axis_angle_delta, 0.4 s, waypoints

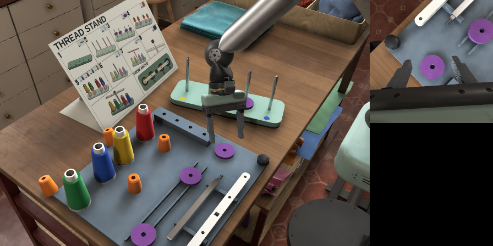R 403 343 75, -41 34 -85, 65 76 0, 72. Base. Camera 97 969 762, 43 -60 -68, -81 -59 1

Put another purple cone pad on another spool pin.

position: -0.1 -0.1 -5.0; rotation: -0.01 0.11 0.99 0.5
